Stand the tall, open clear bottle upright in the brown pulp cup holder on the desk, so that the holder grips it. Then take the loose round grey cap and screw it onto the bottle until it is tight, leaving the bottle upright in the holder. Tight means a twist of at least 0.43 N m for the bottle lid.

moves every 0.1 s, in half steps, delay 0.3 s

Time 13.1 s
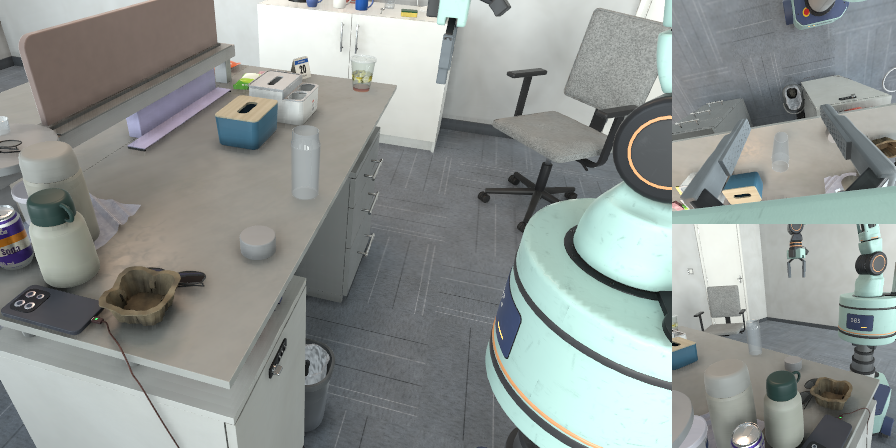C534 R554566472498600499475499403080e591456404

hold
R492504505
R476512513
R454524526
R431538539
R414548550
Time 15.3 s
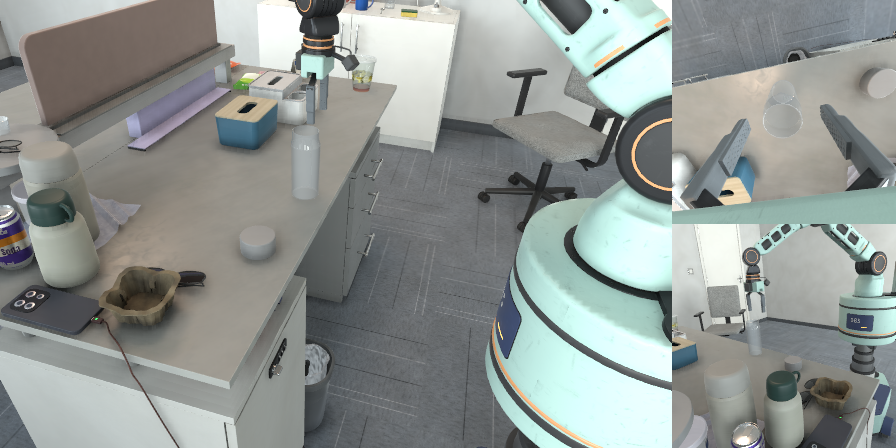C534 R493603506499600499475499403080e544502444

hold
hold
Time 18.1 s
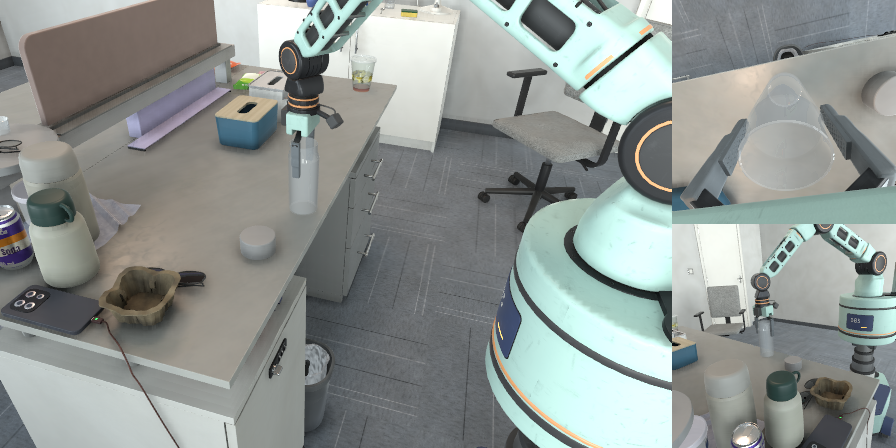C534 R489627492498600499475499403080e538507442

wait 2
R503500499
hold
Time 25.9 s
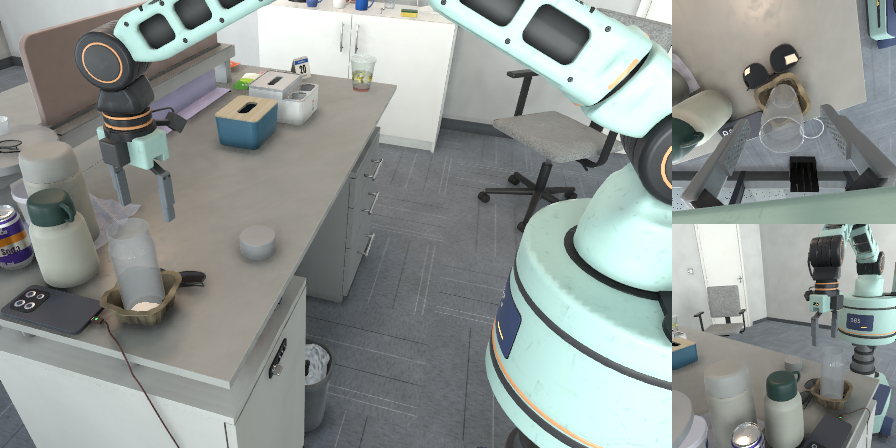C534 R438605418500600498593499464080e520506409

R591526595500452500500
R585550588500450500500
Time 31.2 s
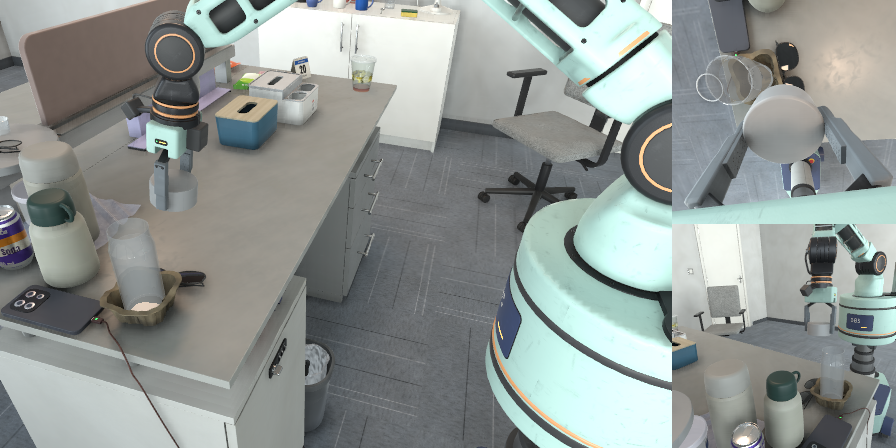C534 R436603419484599501509500600071e532501427

R476508472
R490502488501492504500
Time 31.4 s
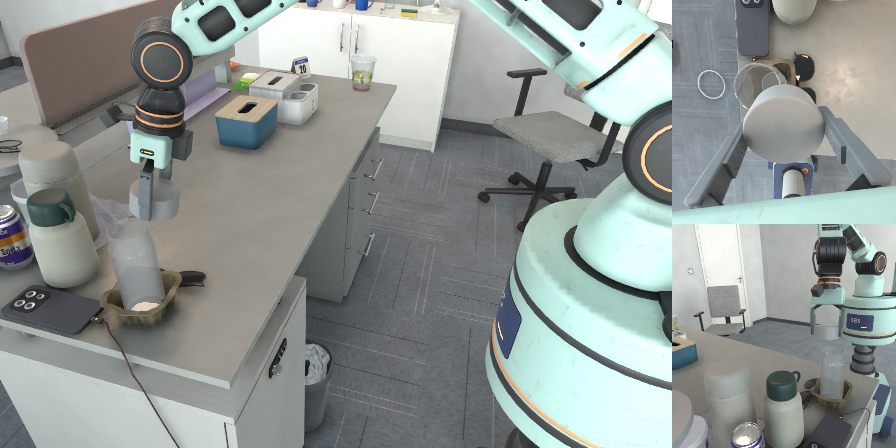C534 R430604413479598501498499600071e529504425

R498500495499498502500
hold
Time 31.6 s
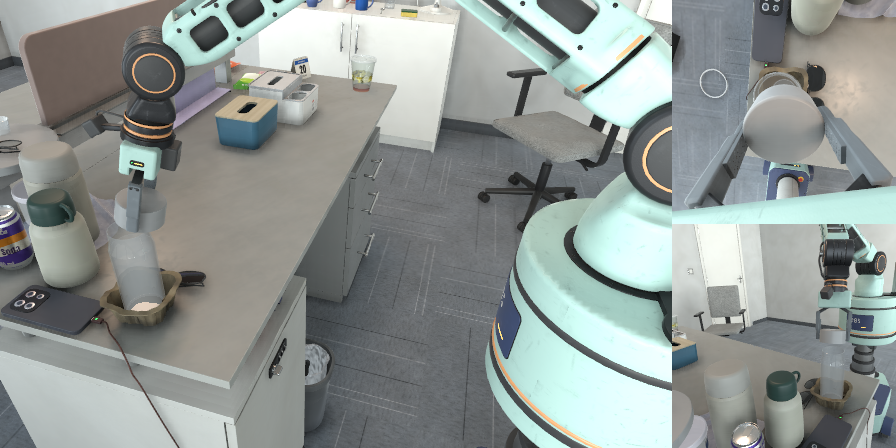C534 R428605410476597500492498600071e527505424

hold
hold
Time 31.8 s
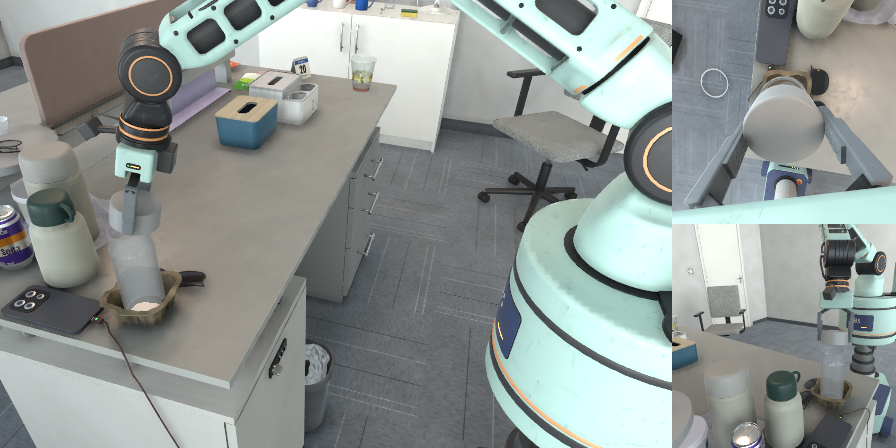C534 R427605409476597500491498600071e527505424

R500502500
R497506501
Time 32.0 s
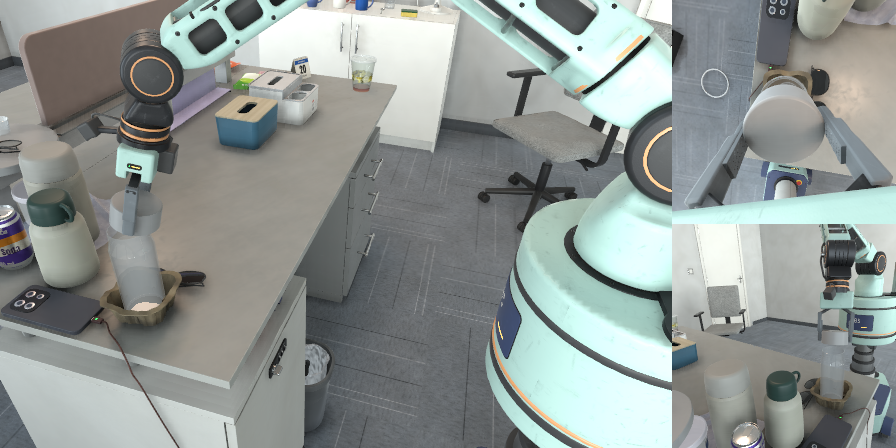C534 R427605409476597499491499600071e527505424

R496510501
R494510500
R494510500
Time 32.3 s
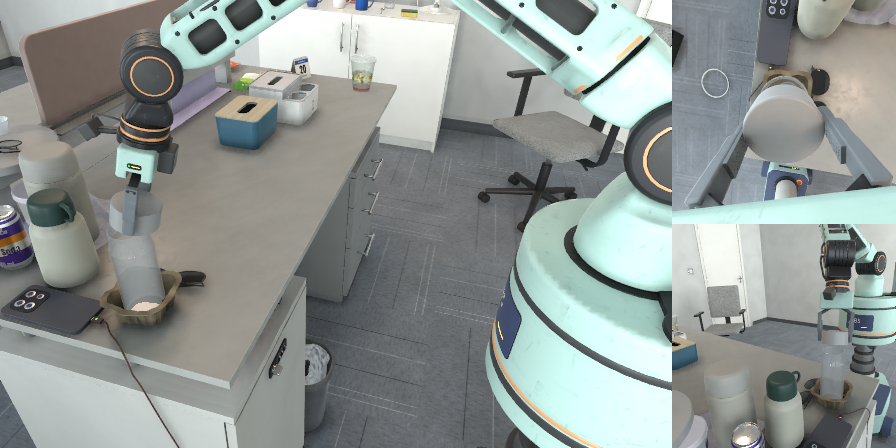C534 R427605409476597499491499600071e527506424

R493510502
R491510501
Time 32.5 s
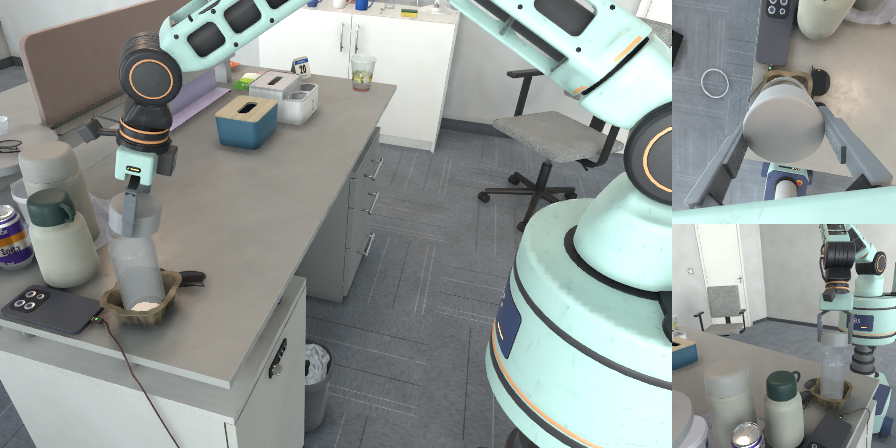C534 R426606409476597499491499600071e526506424

R489506500
R487502500
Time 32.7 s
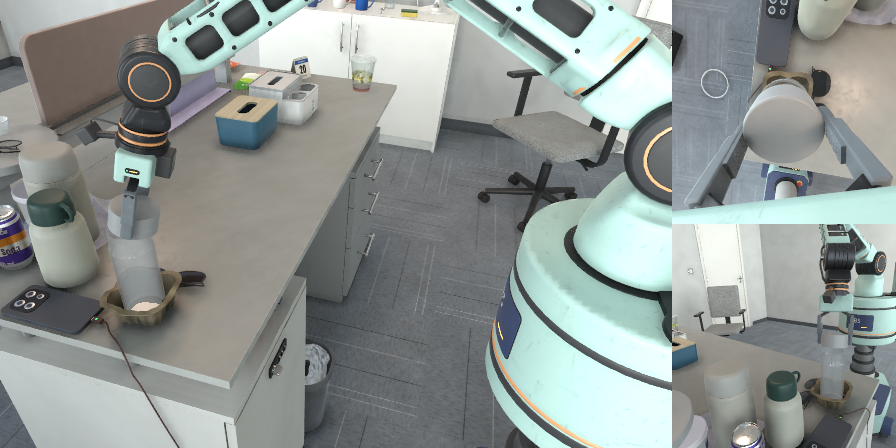C534 R426607409476597499491499600071e526507424

R487500500
R485498499
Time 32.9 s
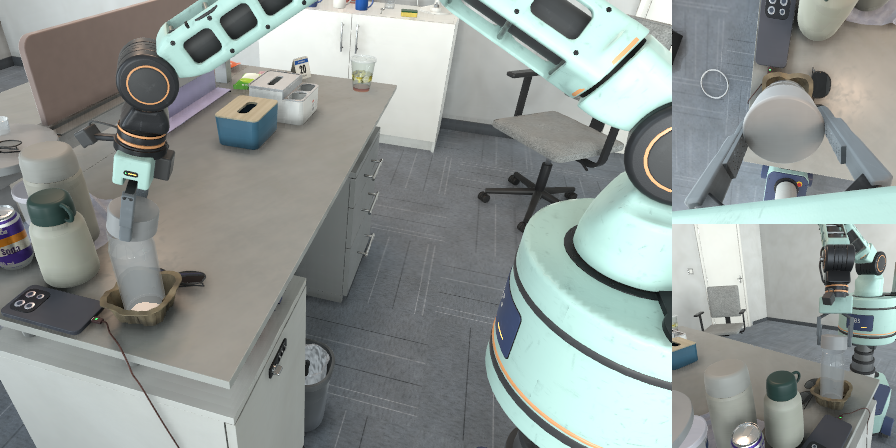C534 R425608409476597499491499600071e525508424

R485498499
R488500498501500492500
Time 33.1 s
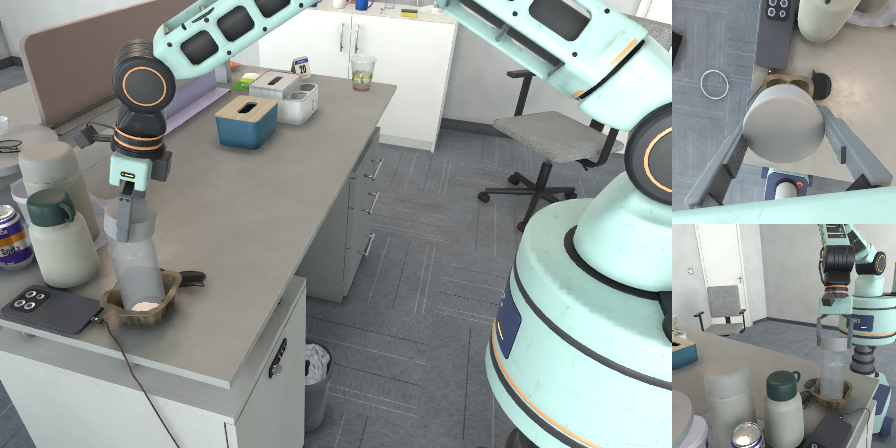C534 R424608409476597499491499600071e524509424

R492504499503500480500
R496506501503500469500
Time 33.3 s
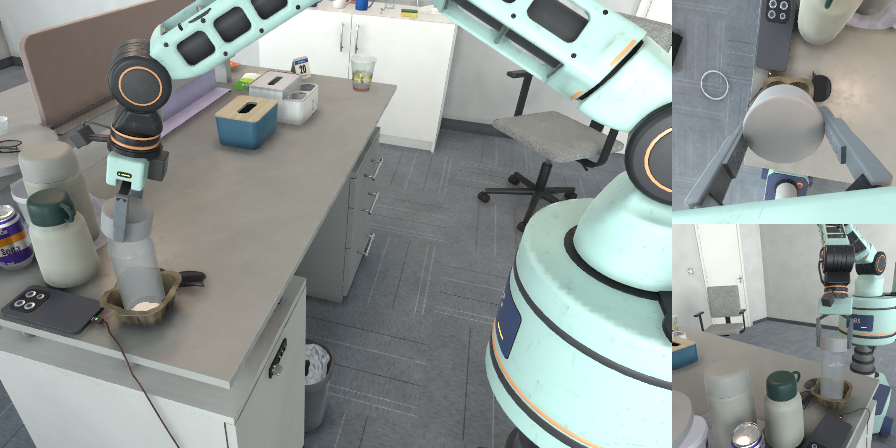C534 R423608409476597499491499600071e524510423

R500508500502500465500e457574472
R504508499501500468500e464576483
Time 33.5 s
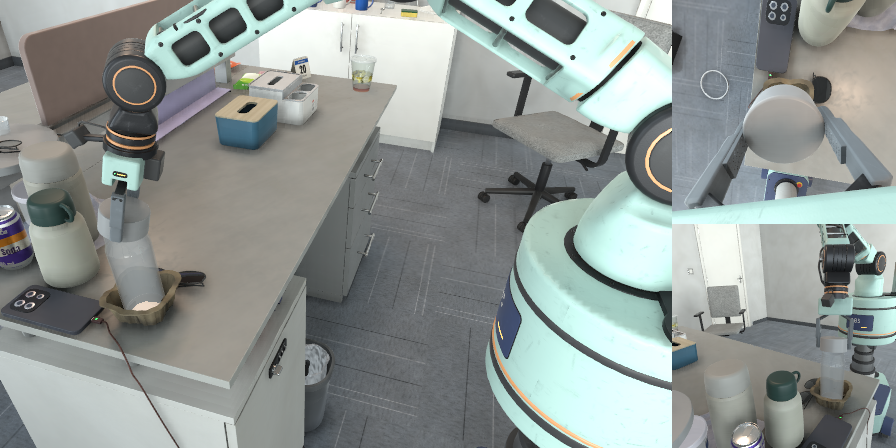C534 R422608409480598500491499600071e522513422

R506510500503500475500
R508510501501500485500e485542499
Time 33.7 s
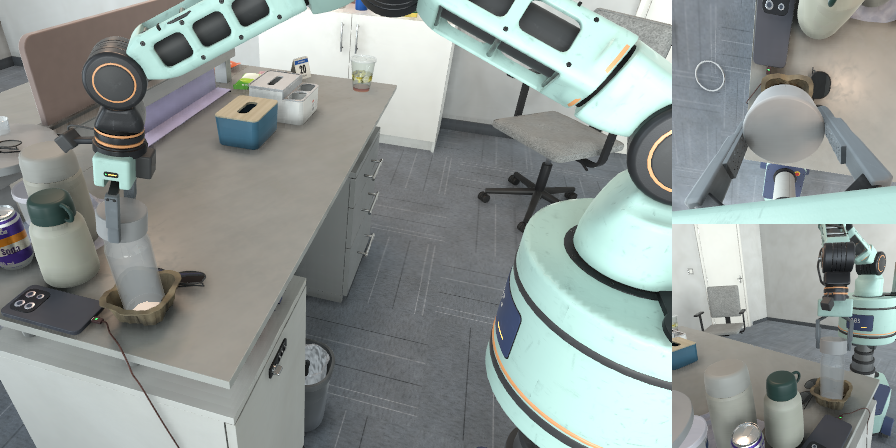C534 R421609409490599500491499600071e518518420

R510510502
R509512499
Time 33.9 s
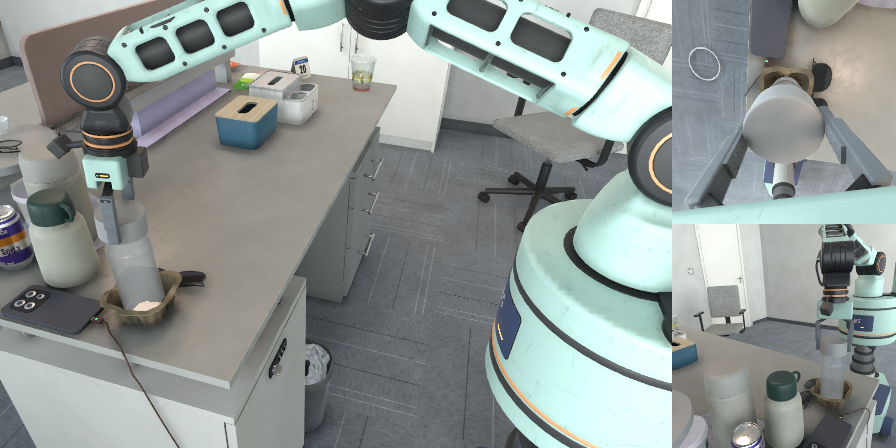C534 R422610409498600501491499600071e516525418

R506512502
R503512499
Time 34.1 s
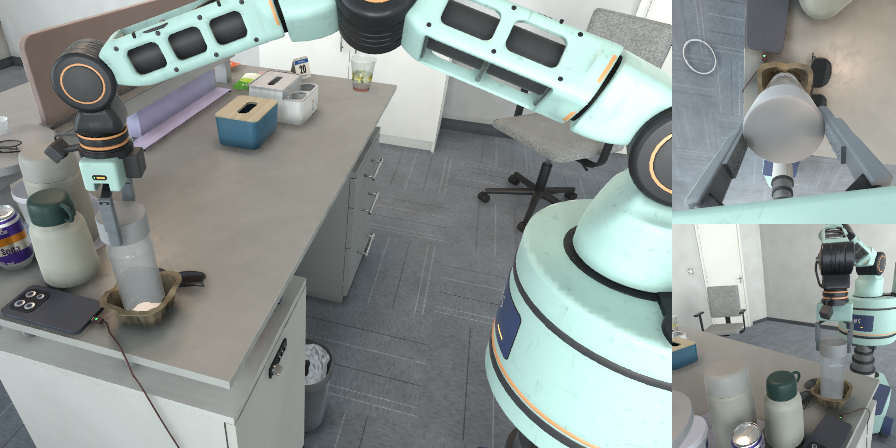C534 R422611409501600501491499600071e515527418

R500514500
R500512500
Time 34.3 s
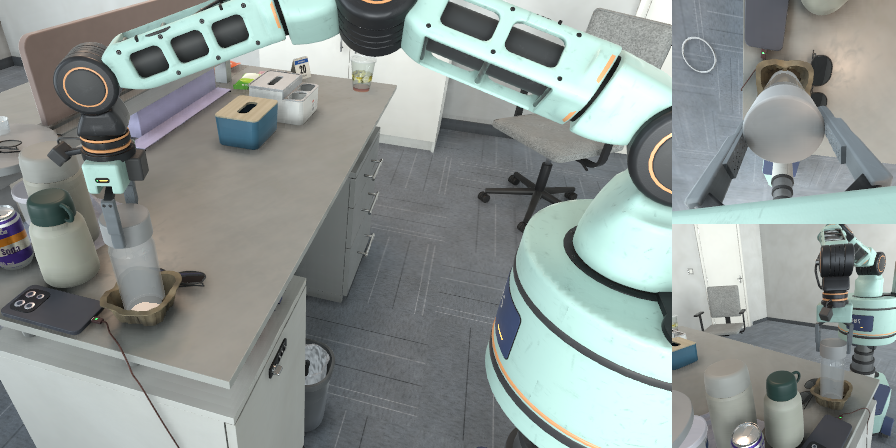C534 R423612409501600501491499600071e515527419

R500498500
hold
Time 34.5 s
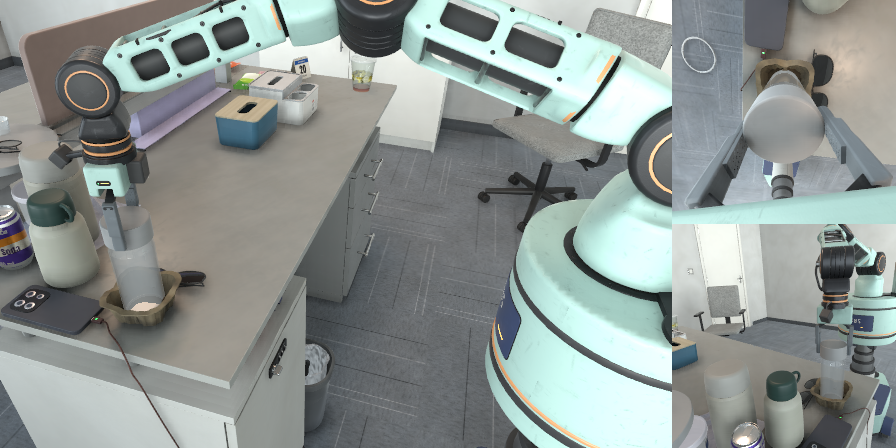C534 R423613409501600501491499600071e515527419

hold
hold
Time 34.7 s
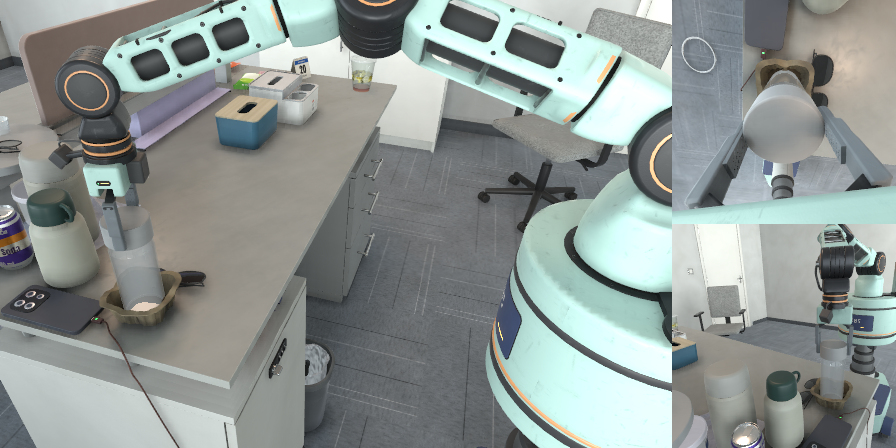C534 R423613409501600501491499600071e515528419

hold
hold
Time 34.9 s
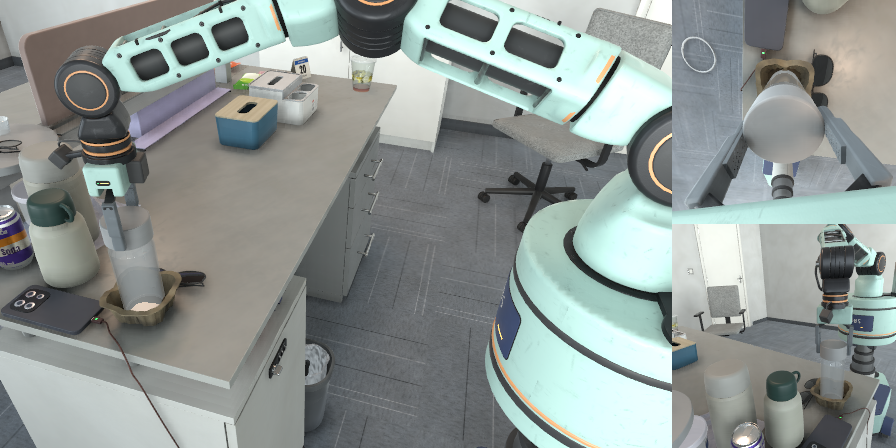C534 R423613409501600501491499600071e515527419

R500500500
R500504500
R500510500500502500500
R500516500500518500500
R502522501500538500500
R502528501500564500500
R502534501500584500500
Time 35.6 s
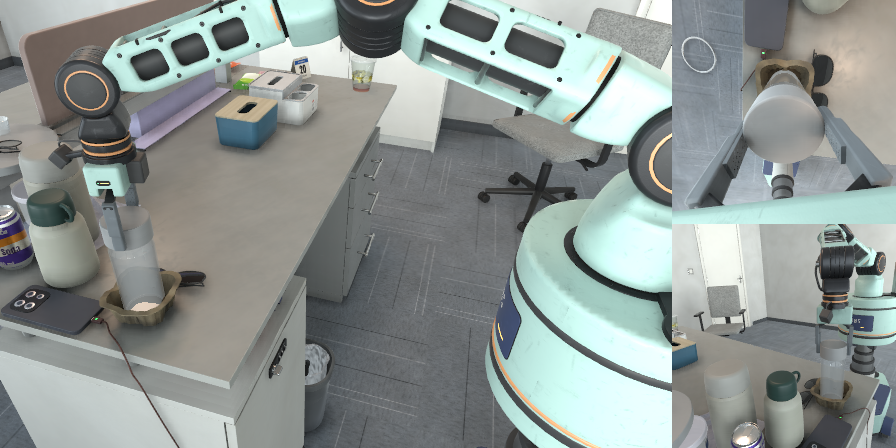C534 R423613409501600501491499600071e515528419

R500540500501598498500
R500544500501604498500
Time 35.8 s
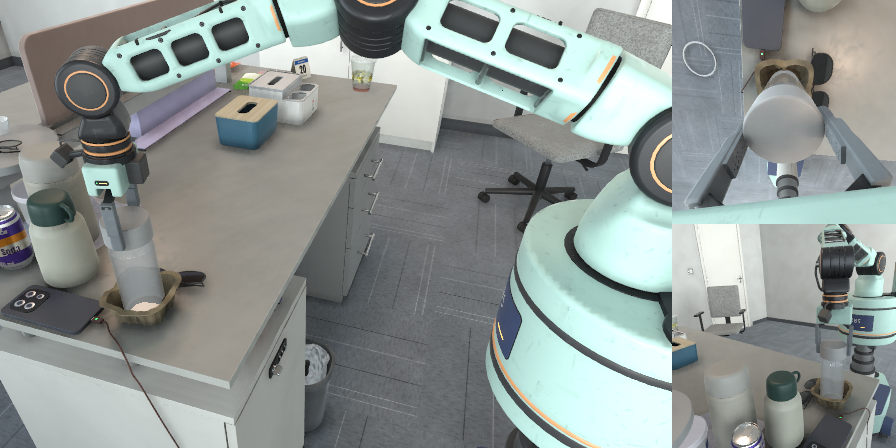C534 R423613409501600501503499600071e515527418

R500548500501604498500
R502550501500604500500
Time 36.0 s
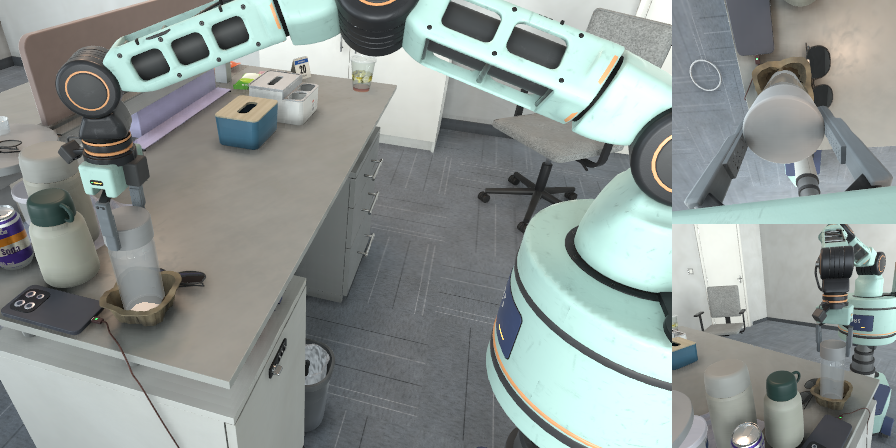C534 R424613410501600500527499596071e515526417

R502552501501604498500
R502554501501604498500
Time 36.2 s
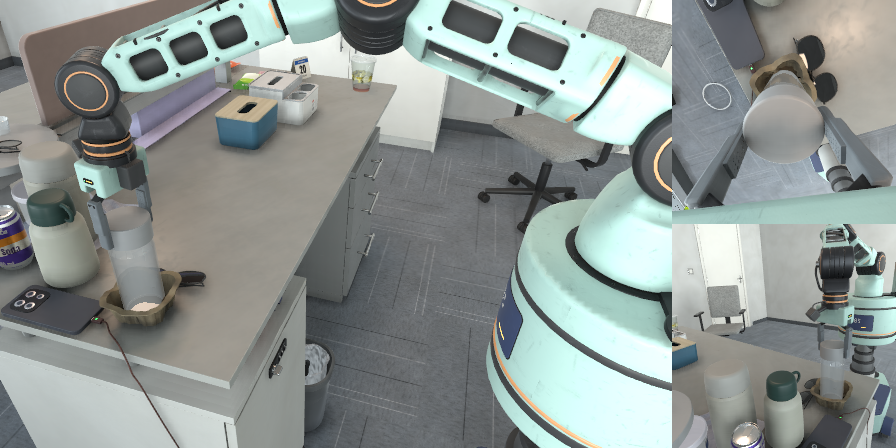C534 R425613410501600500554499584071e514526415

R502554501499604497500
R503556499500604500500
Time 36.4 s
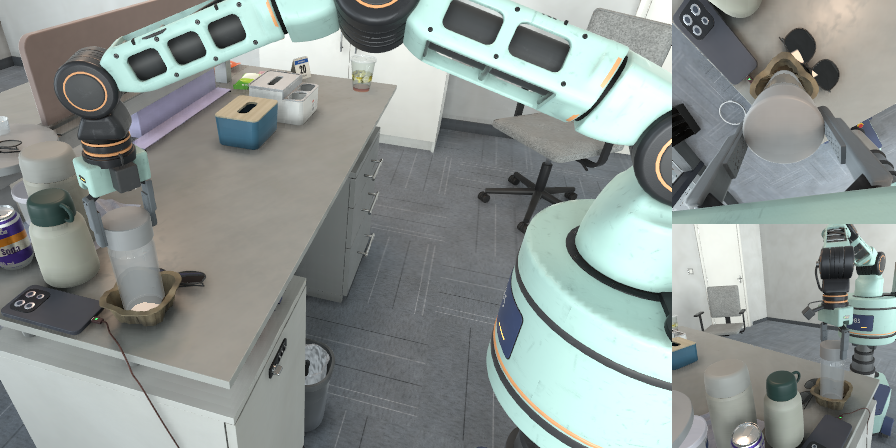C534 R426613410501600500576499565071e514525414

R503556499500604500500
R503556499500604500500
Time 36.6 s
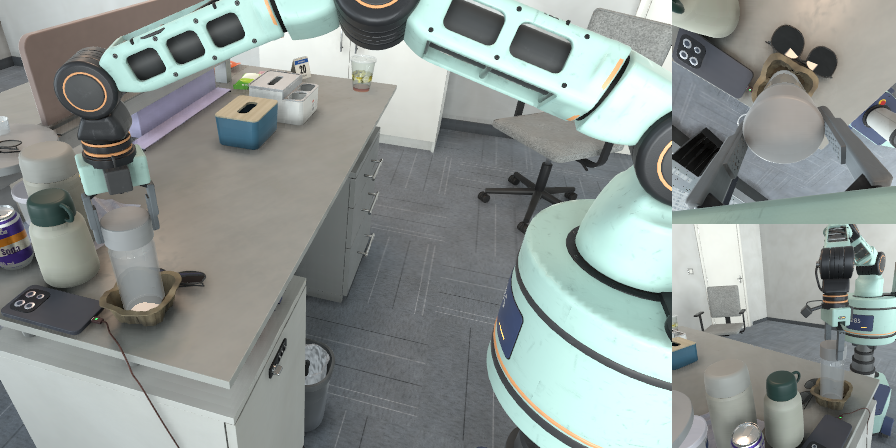C534 R426613410501600499592499539071e514524412

R502556501498604499500
R502556501498606499500
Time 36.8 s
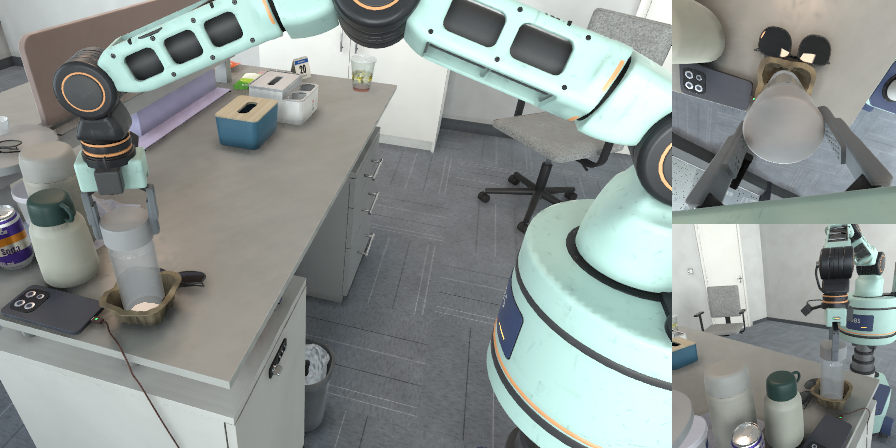C534 R427613409501600499599499511071e513523411

R502556501498606499500
R502556501501606498500
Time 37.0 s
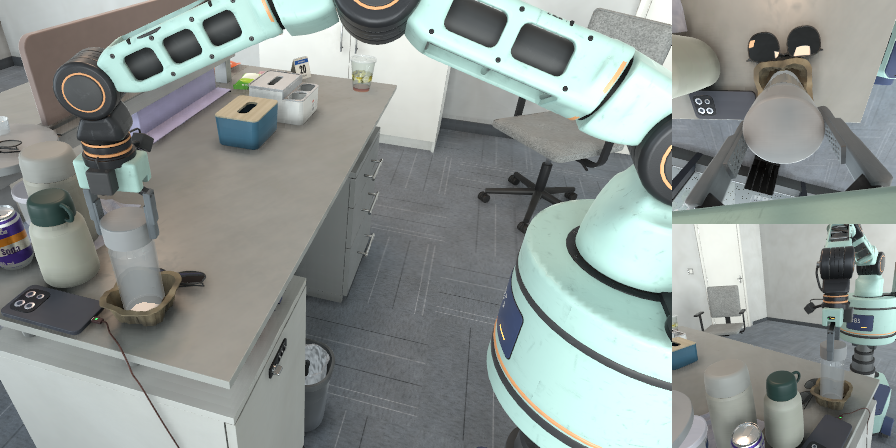C534 R428613408500600499598500481071e513523409

R502556501501604498500
R502556501501604498500
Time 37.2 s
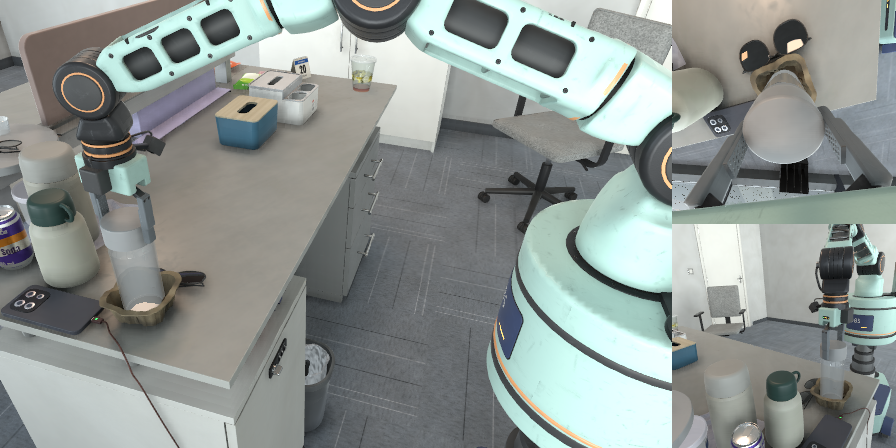C534 R428613407499600498588499453071e513522407

R504556499501604498500
R504556499499604497500
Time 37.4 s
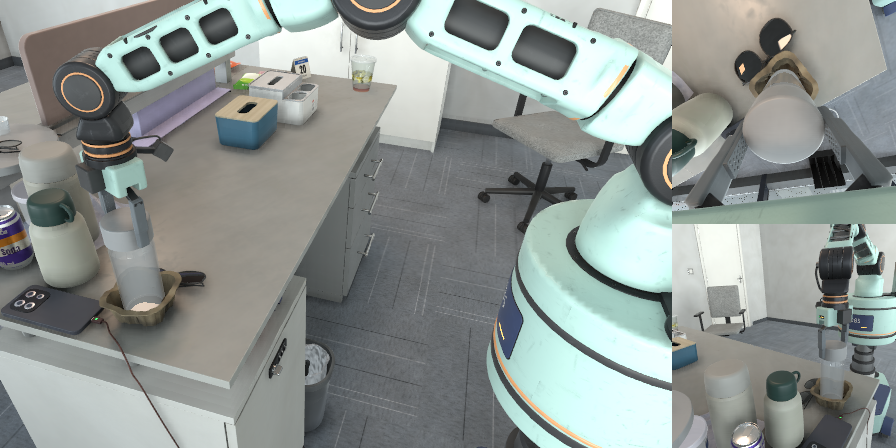C534 R428614406499600498570499429071e513521406

R504556499499604497500
R504558499499604497500
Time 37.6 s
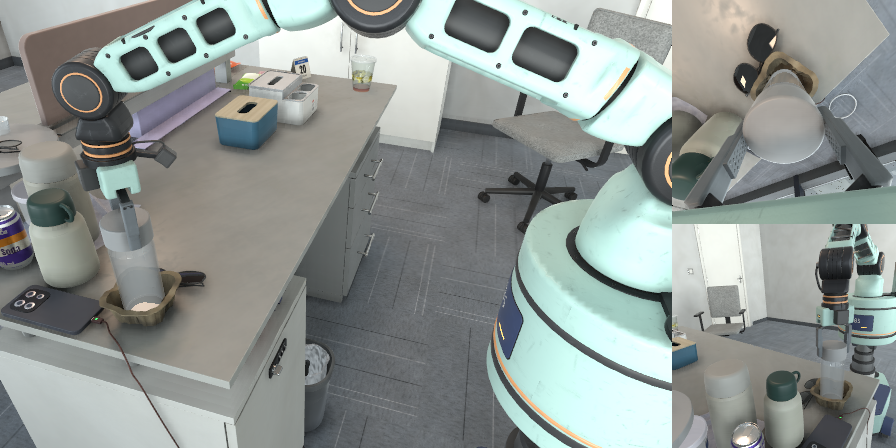C534 R427614405498600498546499411071e513521404

R504558499499606497500
R504556499499606497500
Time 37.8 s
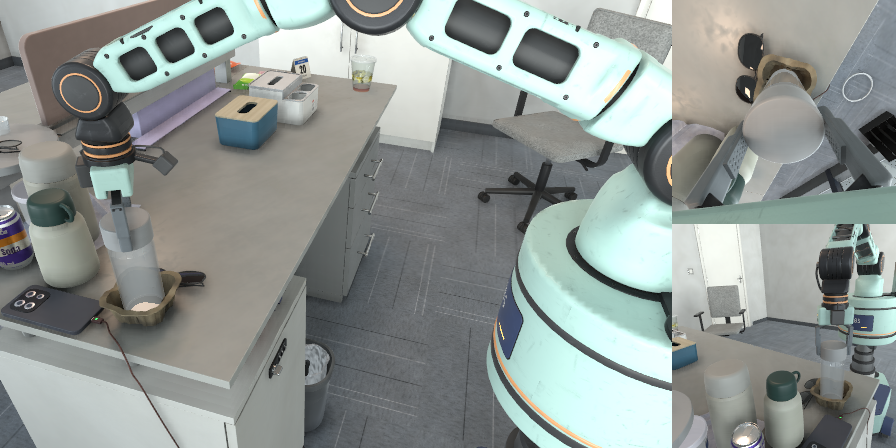C534 R427614405497600499519499402071e512520402

R504556499499606497500
R503558499499604497500
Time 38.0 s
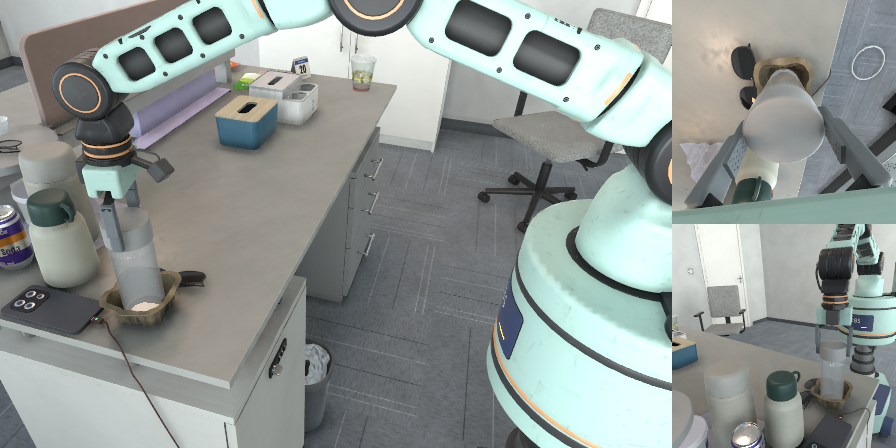C534 R426614404497600500489499401071e512520400

R503558499498604499500
R503556497496604499500
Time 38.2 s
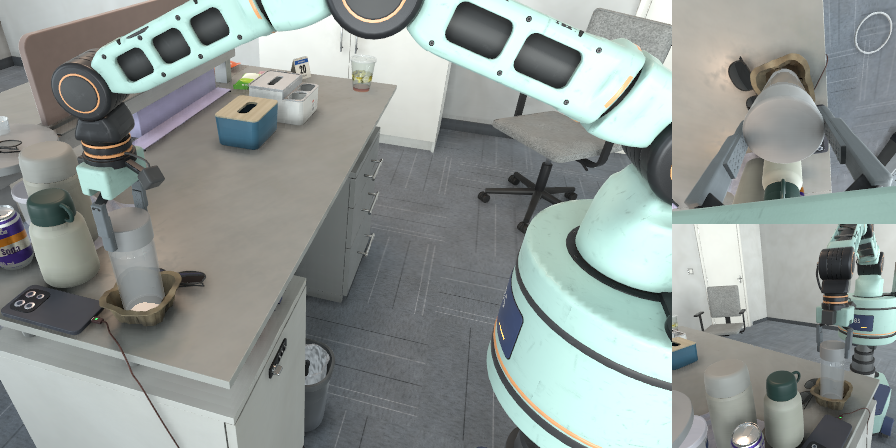C534 R425614404497600500460499408071e512520398

R503556497498604499500
R503558497498604499500
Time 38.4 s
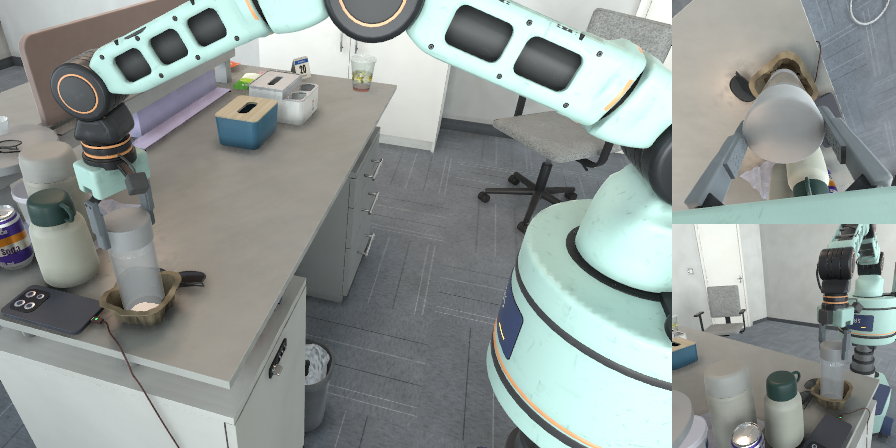C534 R424614404497600501435499424071e511520396

R503558497498604499500
R503558499497606501500
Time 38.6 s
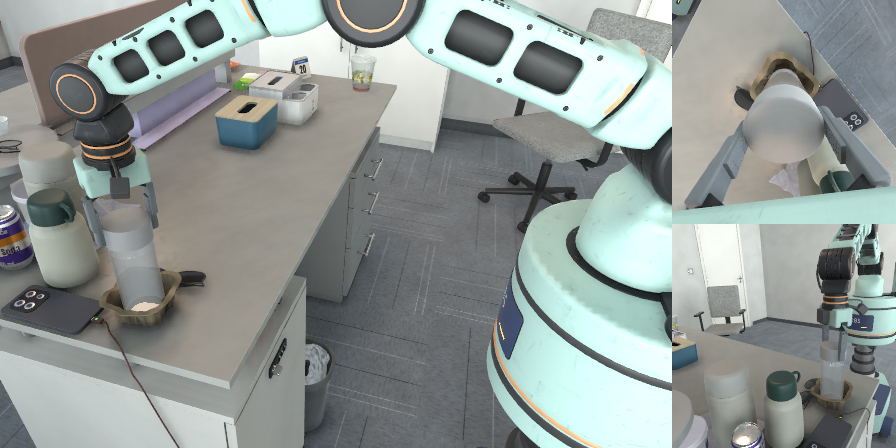C534 R424614404498600502415499447071e511520394

R503556499497606501500
R501558498497606501500
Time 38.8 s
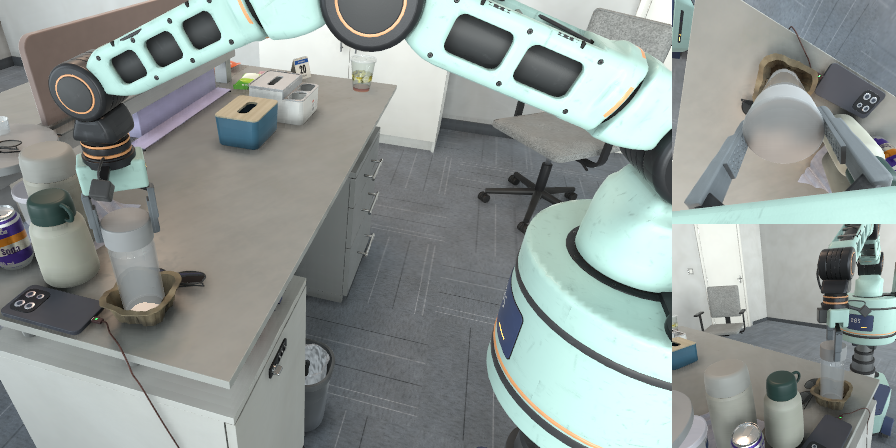C534 R423614405498600502404499473071e511521392

R501558498497604501500
R501556498500604500500
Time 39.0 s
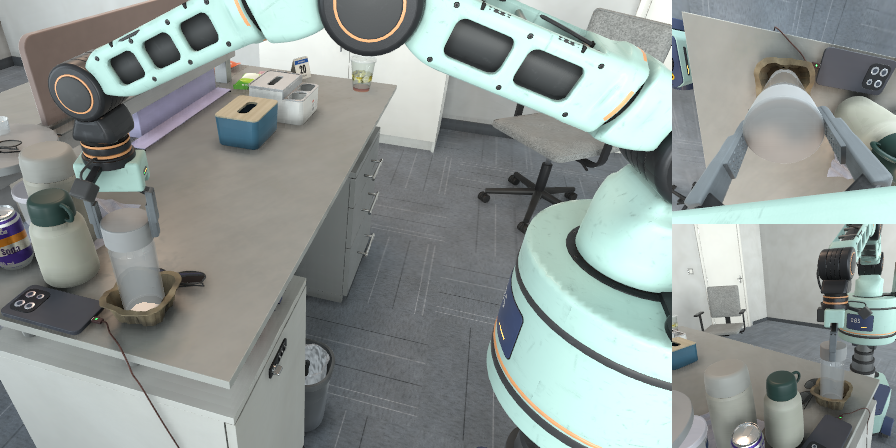C534 R422614405499600502400499503071e511521391

R503556499500598500500
R502558501500584500500
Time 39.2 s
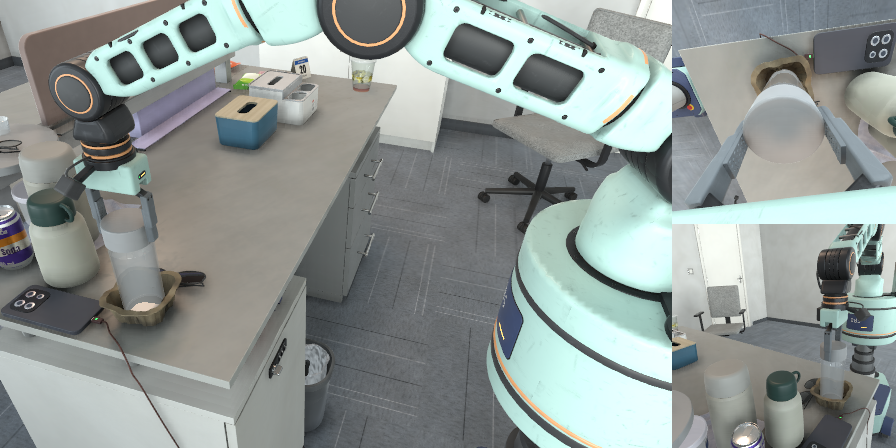C534 R422614406499600502405499533071e510521389

R502558501500572500500
R502558501501564498500
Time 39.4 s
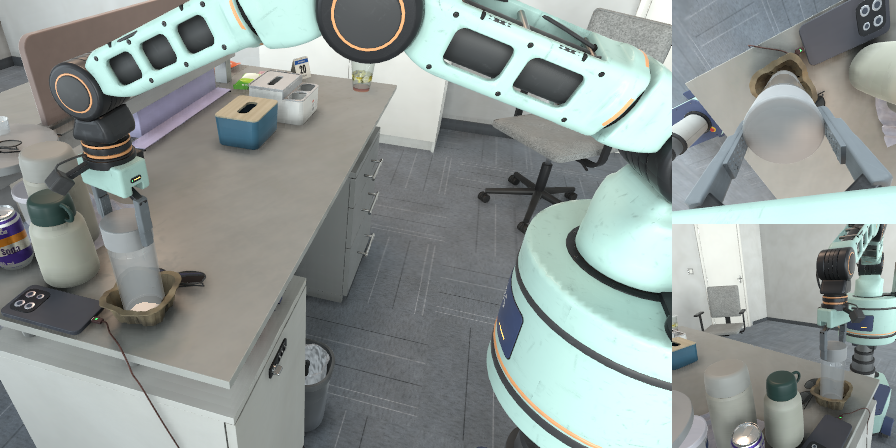C534 R422614407500600502419499559071e510521387

R503558499501562498500
R504558499501562498500
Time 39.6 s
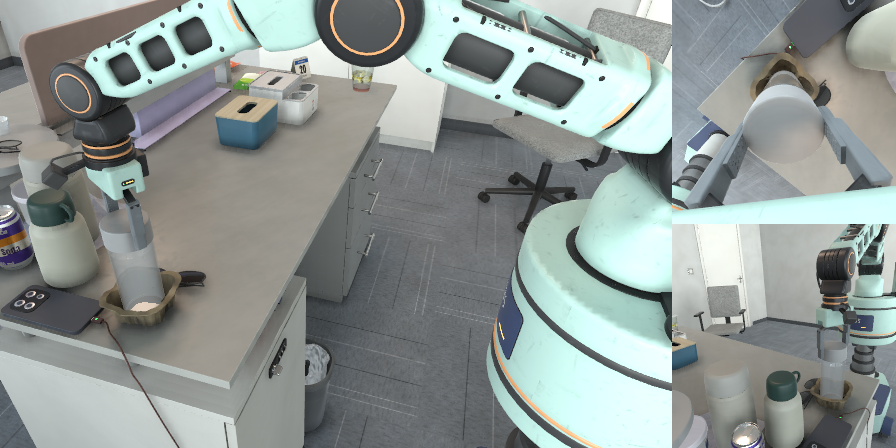C534 R422614408499600501435499576071e510521386

R504558499501564498500
R504558501501564498500
